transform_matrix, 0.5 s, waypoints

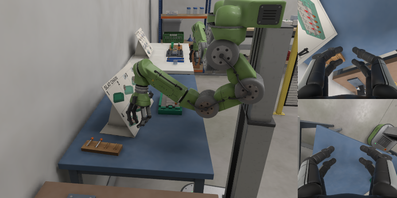R 205 -686 165, 1 0 -100, -51 86 0, 64, tips 18 -40 147, 18 40 147, -18 40 147, -18 -40 147. L 420 198 115, 9 19 -98, -91 42 -1, 22, tips 18 19 146, 18 -19 147, -18 -20 146, -18 20 146. Base. Camera 149 1077 672, 22 -88 -43, -97 -23 -2
right matrix: -0.862 -0.507 0.005 0.205 -0.507 0.862 0.003 -0.686 -0.006 0.000 -1.000 0.165; gripper: 0.064; thumb: 0.018 -0.040 0.147; index: 0.018 0.040 0.147; middle: -0.018 0.040 0.147; ring: -0.018 -0.040 0.147
left matrix: -0.410 -0.907 0.095 0.420 -0.888 0.420 0.186 0.198 -0.209 -0.008 -0.978 0.115; gripper: 0.022; thumb: 0.018 0.019 0.146; index: 0.018 -0.019 0.147; middle: -0.018 -0.020 0.146; ring: -0.018 0.020 0.146
base: 0.000 0.000 0.000

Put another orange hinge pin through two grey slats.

right matrix: -0.862 -0.507 0.005 0.207 -0.507 0.862 0.003 -0.685 -0.005 0.000 -1.000 0.164
left matrix: -0.117 -0.993 -0.028 0.537 -0.970 0.120 -0.214 0.242 0.215 0.002 -0.977 0.105; thumb: 0.018 0.020 0.146; ring: -0.018 0.020 0.147
